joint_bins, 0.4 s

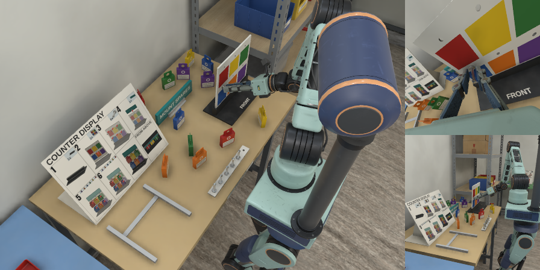R joints 73 42 7 128 96 55 -147, 417 -288 964, 87 15 -48, -2 -94 -34, 21. Torso joints 416. Base. Camera -75 672 2018, 34 -52 -79, -84 -55 0

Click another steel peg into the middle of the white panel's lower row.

136 125 122 135 119 135 125 40 128 128 128 128
